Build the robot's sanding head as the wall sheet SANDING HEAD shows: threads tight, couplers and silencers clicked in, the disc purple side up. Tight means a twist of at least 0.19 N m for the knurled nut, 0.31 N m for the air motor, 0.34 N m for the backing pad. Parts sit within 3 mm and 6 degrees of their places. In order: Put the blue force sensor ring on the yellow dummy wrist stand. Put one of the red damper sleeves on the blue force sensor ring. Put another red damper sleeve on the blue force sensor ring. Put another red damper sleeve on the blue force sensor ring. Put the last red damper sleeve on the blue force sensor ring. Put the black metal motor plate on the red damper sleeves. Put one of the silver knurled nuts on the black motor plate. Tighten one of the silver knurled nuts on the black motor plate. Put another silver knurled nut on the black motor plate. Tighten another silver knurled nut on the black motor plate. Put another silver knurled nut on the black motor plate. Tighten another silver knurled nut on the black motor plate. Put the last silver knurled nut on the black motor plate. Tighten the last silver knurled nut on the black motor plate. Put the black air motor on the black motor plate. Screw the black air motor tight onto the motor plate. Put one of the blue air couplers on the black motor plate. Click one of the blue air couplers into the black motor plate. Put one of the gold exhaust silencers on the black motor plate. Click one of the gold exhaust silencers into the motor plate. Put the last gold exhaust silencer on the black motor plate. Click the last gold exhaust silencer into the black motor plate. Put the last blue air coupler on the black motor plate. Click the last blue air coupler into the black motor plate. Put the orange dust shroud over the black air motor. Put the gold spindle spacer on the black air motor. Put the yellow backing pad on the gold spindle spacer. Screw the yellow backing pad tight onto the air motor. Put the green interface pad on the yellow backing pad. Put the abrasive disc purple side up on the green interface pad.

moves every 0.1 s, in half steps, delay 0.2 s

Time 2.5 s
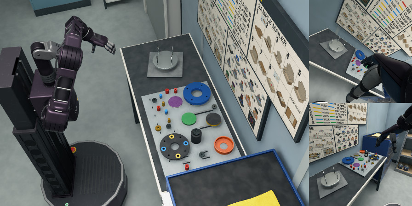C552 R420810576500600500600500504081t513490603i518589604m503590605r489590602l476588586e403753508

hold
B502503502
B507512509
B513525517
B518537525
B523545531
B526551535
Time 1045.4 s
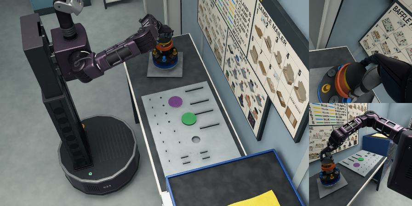C552 R492845629500600500583500556070t511498605i520582607m506580605r491534553l483533548e472776553

R500500502500516500500r500500498l500500498
hold
Rt502522501r500501498l500500498
hold
R500498502500502500500
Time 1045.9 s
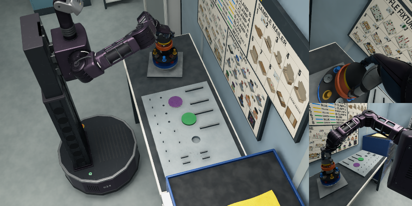C552 R492845629500600500594500533070t512497605i519581607m505579605r492534549l482533544e471776558

R498500502500514500500r500501498l500501499
R498500502498528502500
R498500502498546502500
R498500502500560500500e478490554
R498500500500568500500e479500557
R500500500500572500500e477504558
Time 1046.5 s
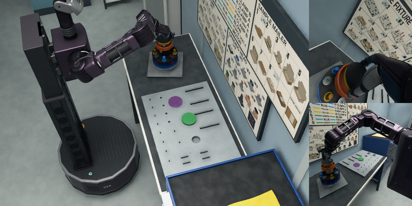C552 R492845629500600500599500510070t512498605i519582607m505579605r492535547l482534543e469775565

R500500500500572500500e465492565
R500500500498568500500e450480572
R500500500498558500500t500522501m501488499r500501500l500501500e453482562
R500500500500544500500e462490547
R500500500500524502500e478496524
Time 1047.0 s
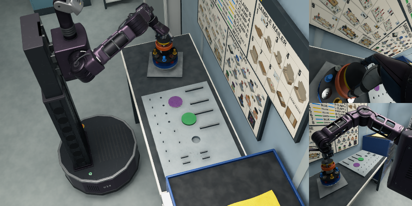C552 R492845629500600500588500453070t512498605i519582607m505579605r492535547l482534543e460773581

hold
Rt503521501
R500500498500500500500
hold
hold
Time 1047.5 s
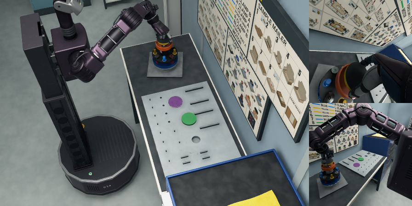C552 R492845629500600500580500440070t510498605i520582607m506579605r492536547l482535543e457772584

Rt501511501i500497501m500494500
Rt499500500i500499500m500500501
Rt500498500i500502499m500502500
Rt500497500m500504500
Rt501496499i500504499m500510499r500500501l500500501
Rt502496499i500507498m500508500r500500503l501497503
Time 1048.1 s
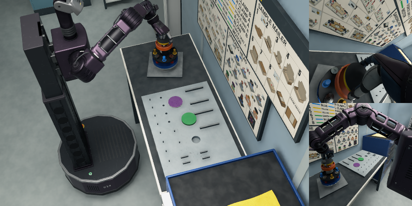C552 R492845629500600500580500440076t511493604i520582607m506582605r492536547l482535543e457772584

Ri500508497r500498505l500499503
Ri500504499r500499503l500499505
Rr500498503
Rr500499503l501499503
R498498500500490500500l500500501
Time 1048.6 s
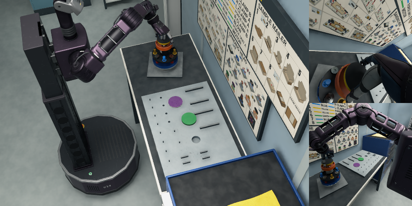C552 R492845629500600500580500440081t512489603i520588605m506590605r492535552l482533547e457772584

R498498502500470500500r500500502l500500501e518498473
R498498500500444500500l500500501e541506445
R498500500500420500500e561522417
R500498500502406500500
R500498502502402500500
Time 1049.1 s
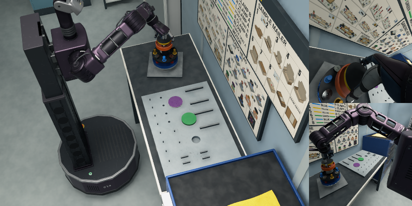C552 R492845629500600499596500472081t512489603i520589604m506590605r492534555l482533550e464773574

R496498502500400500500
R496500502500398500500
R496500502502398500500
R498500500502400502500
R498500500502410500500
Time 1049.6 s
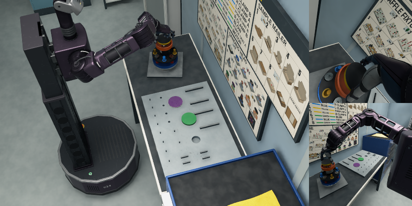C552 R492845630500600499583500556081t512489603i520589604m506590605r492534555l482533550e472775553

R500498502502428500500
R498498504502454500500
R498498504500478500500
hold
hold
